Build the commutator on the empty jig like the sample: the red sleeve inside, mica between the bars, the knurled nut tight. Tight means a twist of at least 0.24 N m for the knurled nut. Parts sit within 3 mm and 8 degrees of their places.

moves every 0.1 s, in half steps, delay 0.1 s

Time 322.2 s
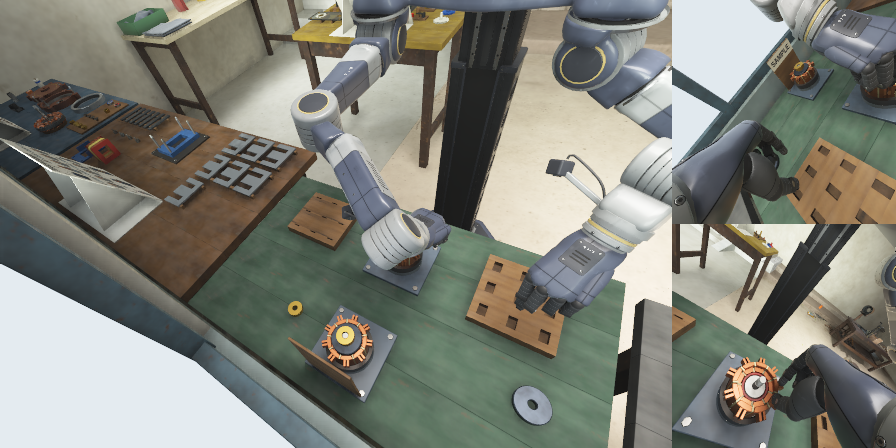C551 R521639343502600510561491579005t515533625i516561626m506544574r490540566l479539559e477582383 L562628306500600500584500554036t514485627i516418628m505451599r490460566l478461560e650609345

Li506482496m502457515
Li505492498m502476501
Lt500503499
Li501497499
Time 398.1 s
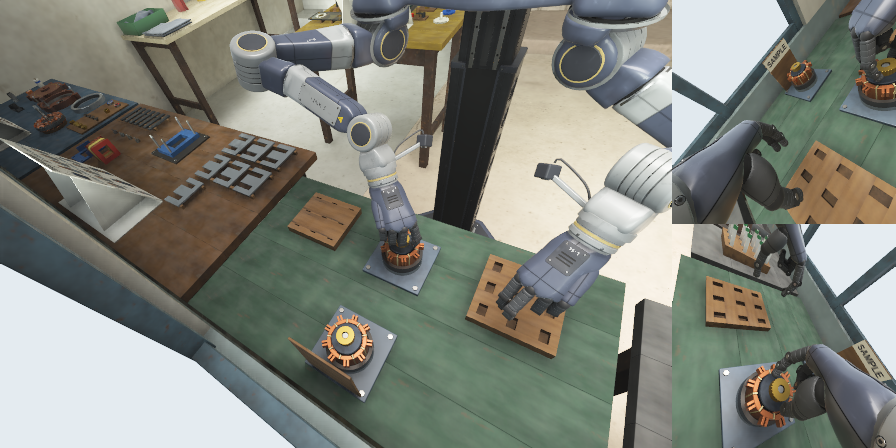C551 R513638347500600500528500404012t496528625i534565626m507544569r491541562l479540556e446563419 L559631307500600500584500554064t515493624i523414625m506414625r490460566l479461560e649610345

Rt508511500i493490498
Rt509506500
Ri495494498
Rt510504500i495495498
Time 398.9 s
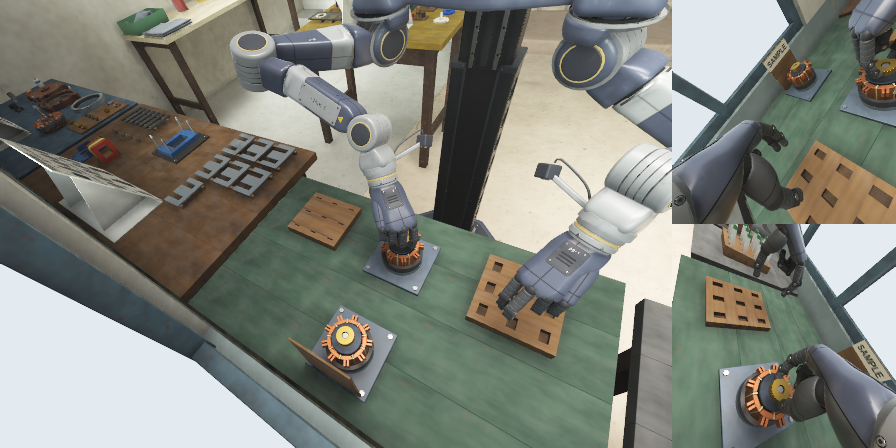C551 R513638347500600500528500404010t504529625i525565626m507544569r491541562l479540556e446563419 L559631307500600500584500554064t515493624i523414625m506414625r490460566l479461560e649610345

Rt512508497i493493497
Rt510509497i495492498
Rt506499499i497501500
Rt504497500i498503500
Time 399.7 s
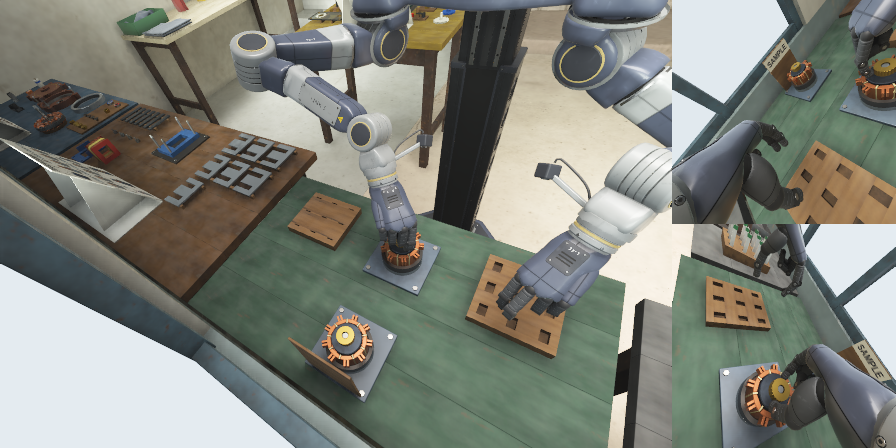C551 R513638347500600500528500404022t515521624i516573625m507544569r491541562l479540556e446563419 L559631307500600500584500554064t515493624i523414625m506414625r490460566l479461560e649610345

Rt482509500i516491500
Rt489510500i510491500
Rt499510500i501491499
R501500502t507511499i495490498
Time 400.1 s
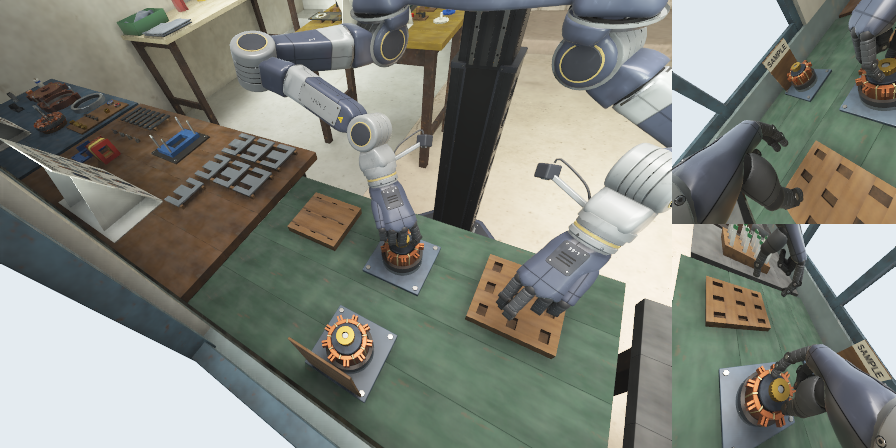C551 R513638347500600500528500404007t496531624i533563625m507544569r491541562l479540556e446563419 L559631307500600500584500554064t515493624i523414625m506414625r490460566l479461560e649610345

Rt509510500i494490498
Rt509505500i495493498
Ri495494498
Rt509505500i494494498
Rt510505499i494495498
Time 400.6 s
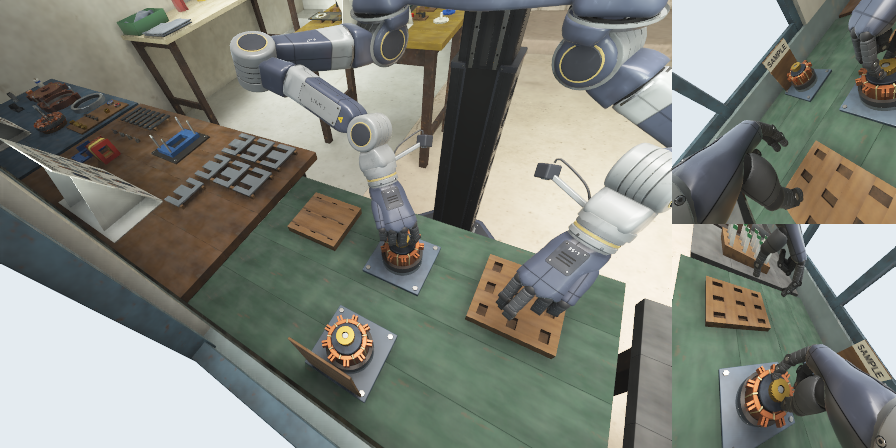C551 R513638347500600500528500404005t499533624i530561625m507544569r491541562l479540556e446563419 L559631307500600500584500554064t515493624i523414625m506414625r490460566l479461560e649610345

Rt511505499i494495498
Rt511505499i494495498
Rt511506499i494494498
Rt511506498i494494497
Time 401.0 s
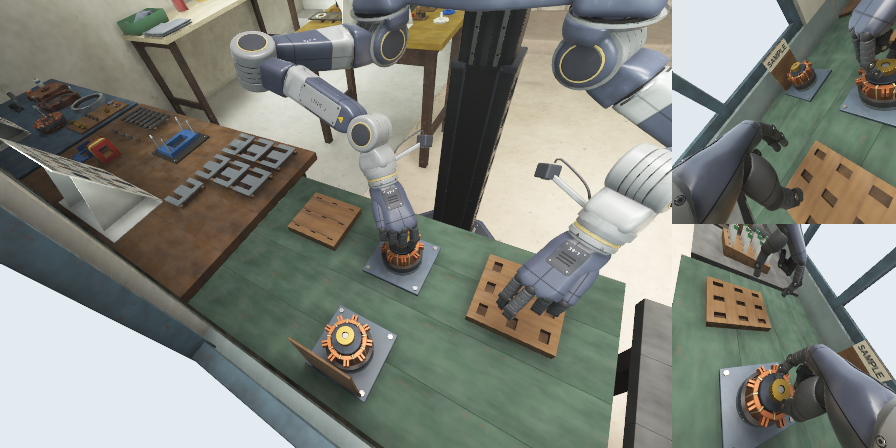C551 R514638347500600500528500404009t502530624i526564626m507544569r491541562l479540556e446564419 L559631307500600500584500554064t515493624i523414625m506414625r490460566l479461560e649610345

hold
Rt504497500i499503500
R499498503t501495500i501505500
Ri502505500
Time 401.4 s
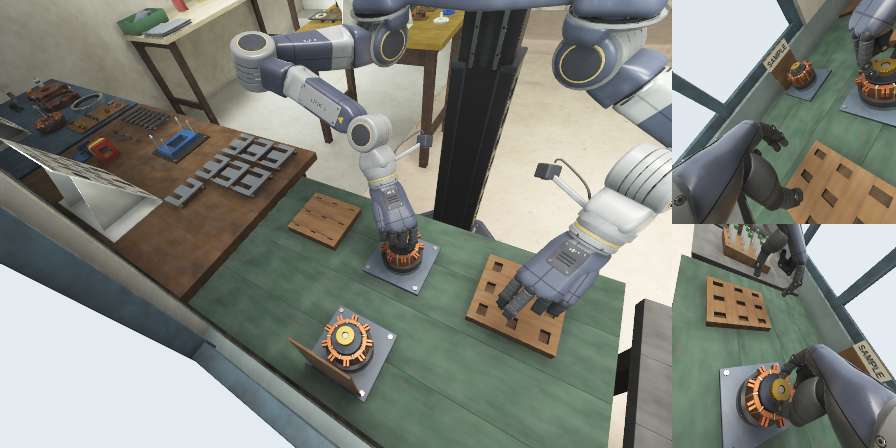C551 R514638347500600500528500404014t507527624i521567625m507544569r491541562l479540556e446564419 L559631307500600500584500554064t515493624i523414625m506414625r490460566l479461560e649610345

Rt495498500i505502500
Rt491503500i509497500
Rt489507500i510494500
Rt492508500i507493500
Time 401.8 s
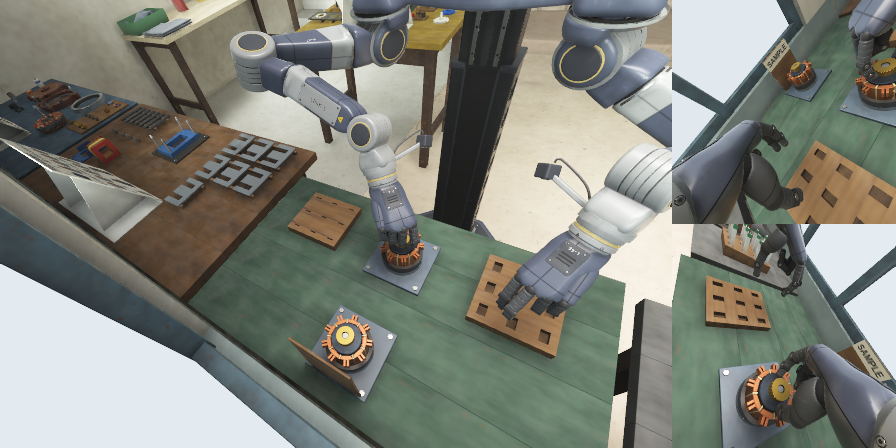C551 R513638347500600500528500404019t502523624i527570625m507544569r491541562l479540556e446563419 L559631307500600500584500554064t515493624i523414625m506414625r490460566l479461560e649610345

Rt499508500i502493499
Rt505509500i496491499
Rt509510500i494490498
Rt509506501
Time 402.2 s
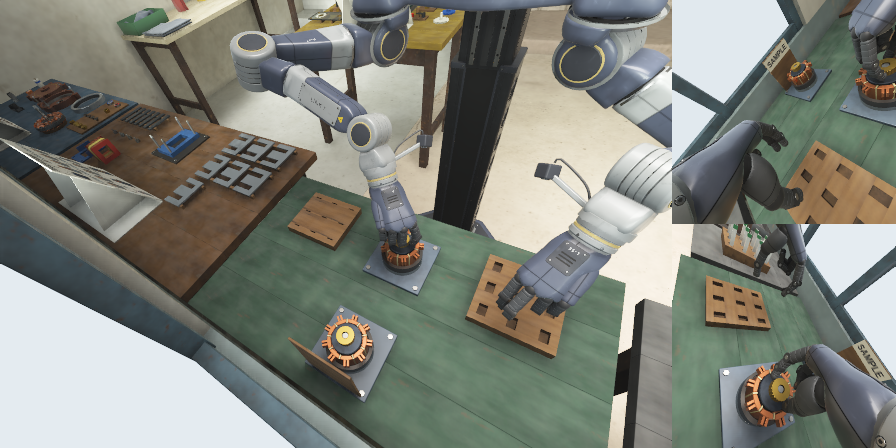C551 R513638347500600500528500404004t497533624i532561625m507544569r491541562l479540556e446563419 L559631307500600500584500554064t515493624i523414625m506414625r490460566l479461560e649610345

Rt508505500i496494498
hold
Rt508505500i495494498
hold
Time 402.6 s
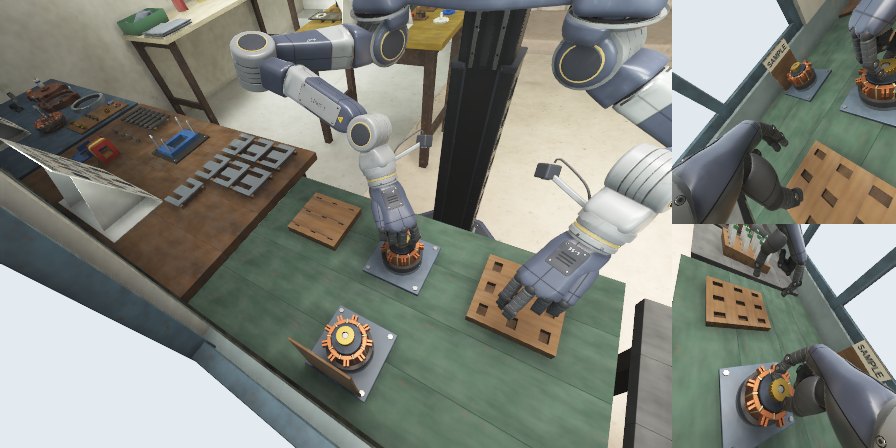C551 R513638347500600500528500404004t499534624i531561625m507544569r491541562l479540556e446563419 L559631307500600500584500554064t515493624i523414625m506414625r490460566l479461560e649610345

Rt509504500i495494498
hold
Ri496494498
Rt509505500i496494498
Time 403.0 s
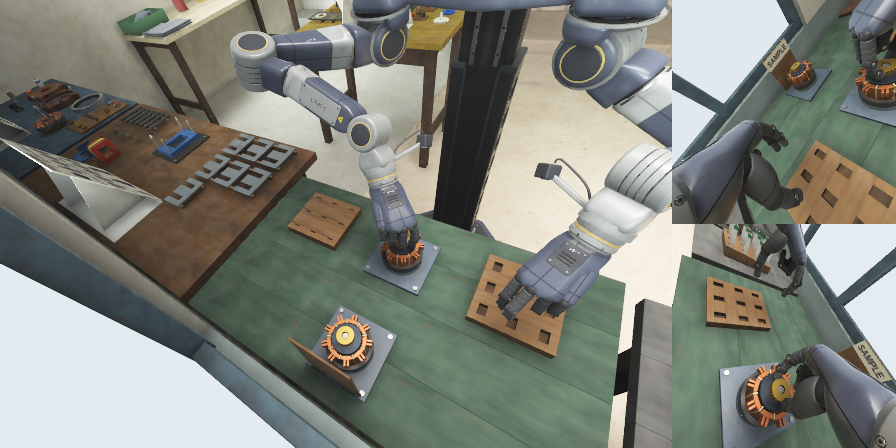C551 R513638347500600500528500404006t499532624i529562625m507544569r491541562l479540556e446564419 L559631307500600500584500554064t515493624i523414625m506414625r490460566l479461560e649610345

R499500503500502500500t502498500i500502500
Rt500496500i502504500
Rt499495501i503504500
Rt498497501
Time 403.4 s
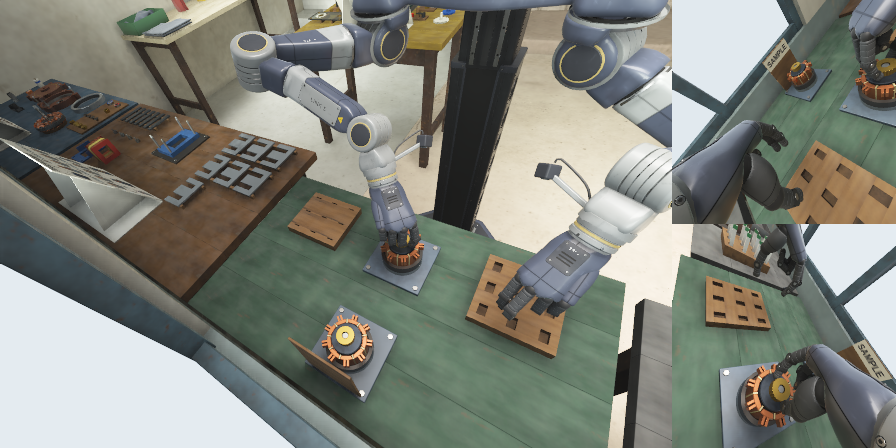C551 R513638347500600500527500404010t500529624i530566625m507544569r491541562l479540556e446564419 L559631307500600500584500554064t515493624i523414625m506414625r490460566l479461560e649610345

Rt497500500i503500500
Rt496503500i503498500
Rt497504500i503497500
Rt500505500i501496500
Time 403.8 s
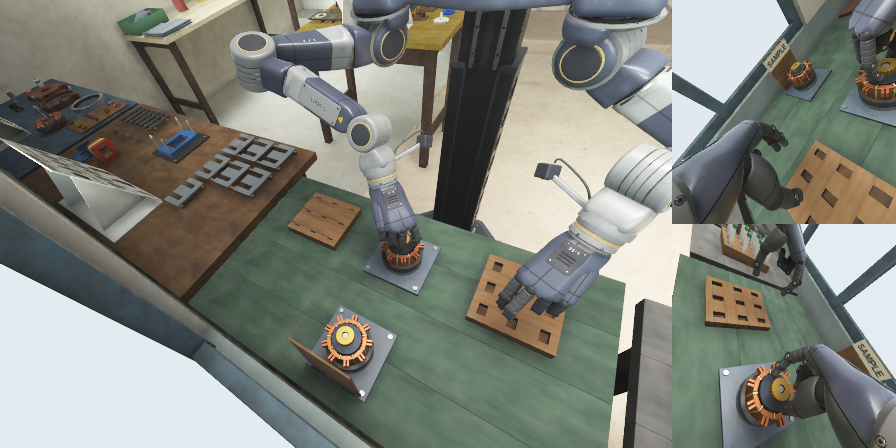C551 R513638347500600500527500404011t495528624i534566625m507544569r491541562l479540556e446564419 L559631307500600500584500554064t515493624i523414625m506414625r490460566l479461560e649610345

Rt505507500i497493499
Rt508509500i493490498
Rt508508499i493491497
Rt508505500i495494498
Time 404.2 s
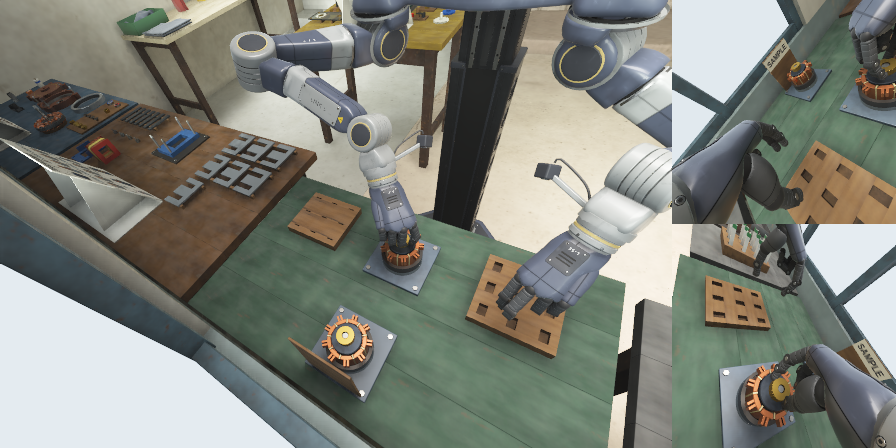C551 R513638347500600500527500404003t498534624i531560625m507544569r491541562l479540556e446564419 L559631307500600500584500554064t515493624i523414625m506414625r490460566l479461560e649610345

Rt508504500
hold
hold
Ri496494498
Rt508504500
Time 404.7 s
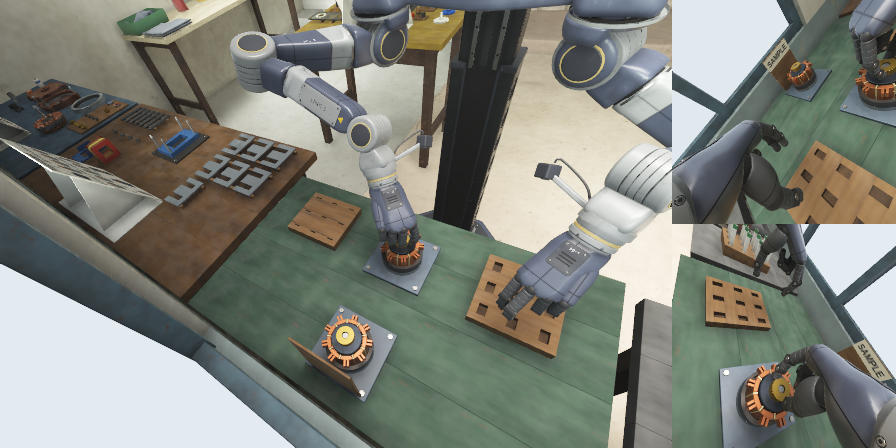C551 R513638347500600500527500404004t499534624i530561625m507544569r491541562l479540556e446564419 L559631307500600500584500554064t515493624i523414625m506414625r490460566l479461560e649610345

hold
Ri496494498
hold
Rt504504500i498496498
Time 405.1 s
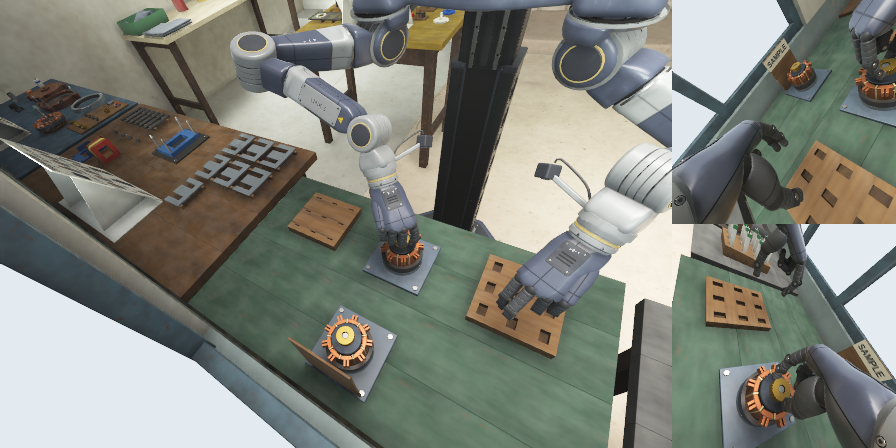C551 R513638347500600500528500404004t499533624i530561625m507544569r491541562l479540556e446564419 L559631307500600500584500554064t515493624i523414625m506414625r490460566l479461560e649610345

Rt500499501i502501500
Rt498496500i504504500
Rt500494500i501505500
Rt505492500i495507500
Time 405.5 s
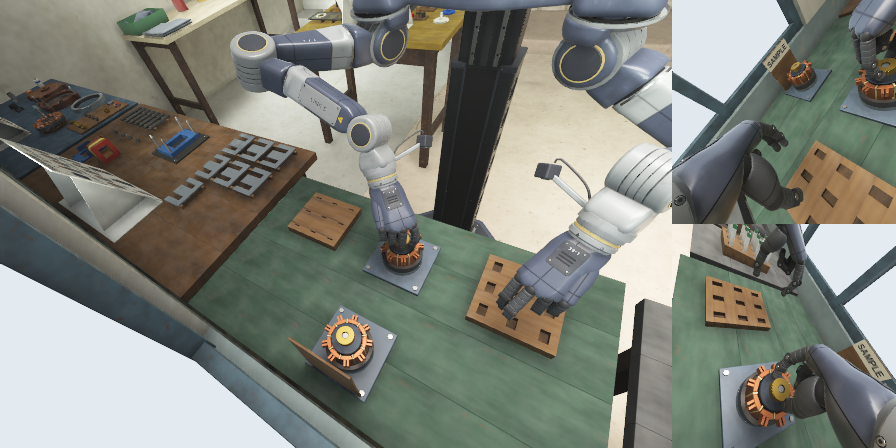C551 R513638347500600500527500404008t498531624i532564625m507544569r491541562l479540556e446564419 L559631307500600500584500554064t515493624i523414625m506414625r490460566l479461560e649610345

Rt511492500i488507500
Rt515494500i486506500
Rt499501500i501499500
Rt502499500i498500500m500499503r500500502l500500501
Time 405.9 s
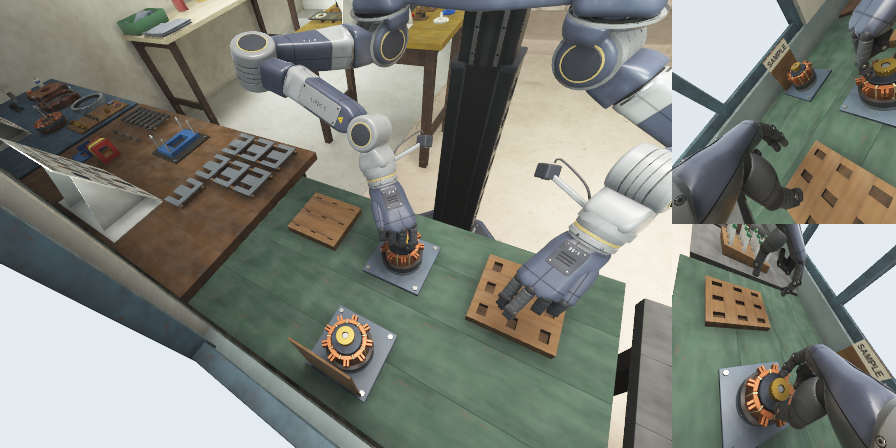C551 R513638347500600500527500404021t511522624i519572625m507544569r491541562l479540556e446564419 L559631307500600500584500554064t515493624i523414625m506414625r490460566l479461560e649610345

Rt505498500i495501500m500499505r500499503l500498503
hold
R501498502r499500502l500499502
R503496501
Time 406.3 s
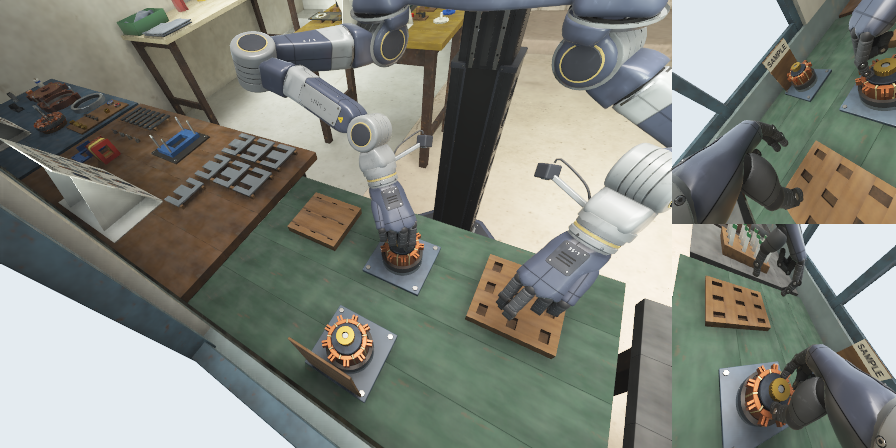C551 R513638347500600500527500404022t514521624i516573625m507543574r491540565l479538559e446564419 L559631307500600500584500554064t515493624i523414625m506414625r490460566l479461560e649610345

Rr500500501
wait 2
Rt500505500i499496500
hold
Ri500496500
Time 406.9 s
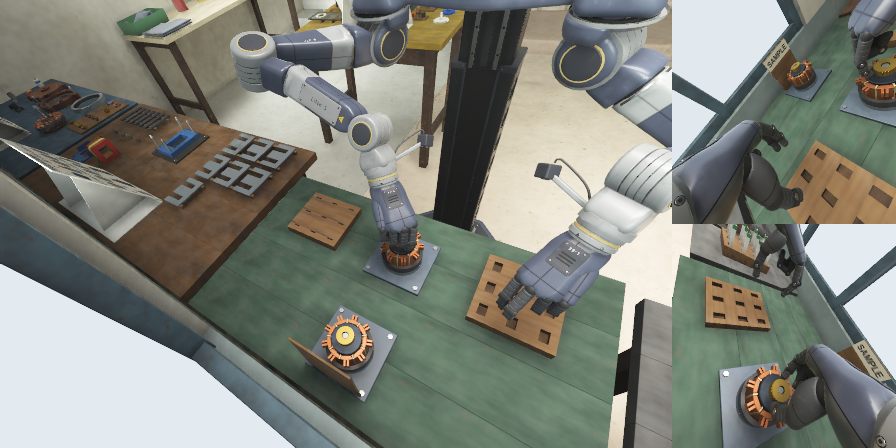C551 R514638347500600500527500404021t515522624i515572625m507543574r490540566l479539559e446563418 L559631307500600500584500554064t515493624i523414625m506414625r490460566l479461560e649610345

R501498502t500499500i500495500
R501498502
Rt501504499i501498499
Rt501509498i501494498m500500498r500500498l500501499
Rt501507499i501495499m500500497r500500497l501500497
Rm500500497l501501497
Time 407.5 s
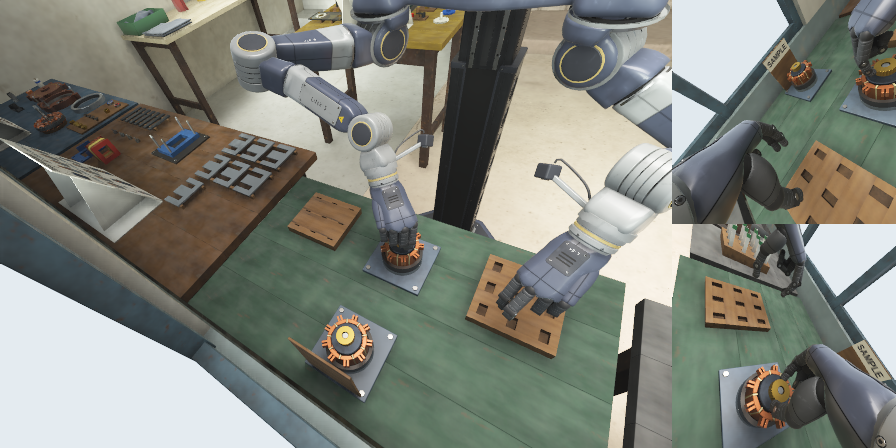C551 R514638347500600500527500404017t515524624i515568625m507543574r490540566l479539559e446563418 L559631307500600500584500554064t515493624i523414625m506414625r490460566l479461560e649610345

Rm500500497r500500497
Rm500500497r500500497l500500498
Rm500500497r500500497l500500498
hold
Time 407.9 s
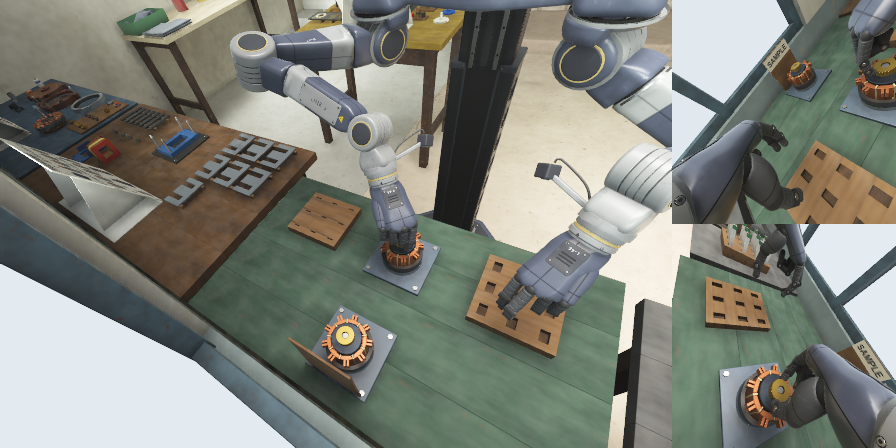C551 R514638347500600500527500404016t515524624i515568625m507543569r490540562l479540556e446563419 L559631307500600500584500554064t515493624i523414625m506414625r490460566l479461560e649610345

Rm500501498r500501498l500501499
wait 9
Rt500504499i500496499m500500501r500500501l500500501
Rt500496500i500504500m500500502r500500502l500500502
Rt498495500i502505500m500500503r500500503
Rt492498500i508503500m500500503l500499502
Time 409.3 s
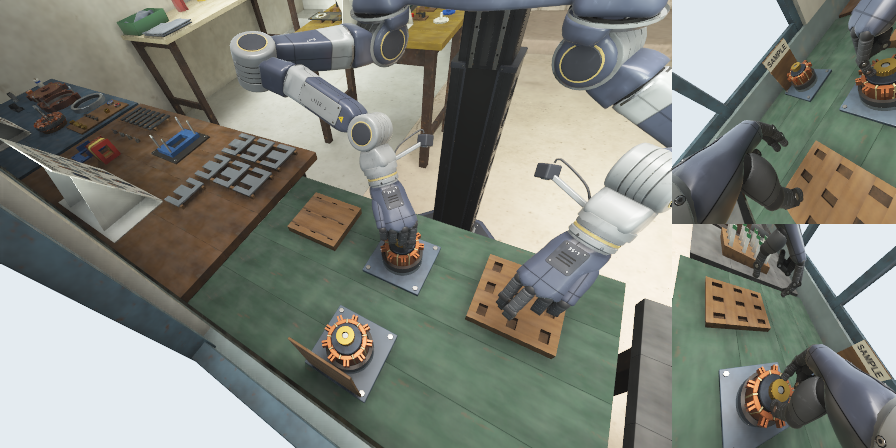C551 R514638347500600500527500404018t515523624i515569625m507544567r491541560l479540555e446563419 L559631307500600500584500554064t515493624i523414625m506414625r490460566l479461560e649610345

Rt485503500i514497500m500500503r500499502l500499502
Rt483508500i516492500r500499502
Rt488509500i510491500m500500502l501500502
Rt498510500i503491499r500500501
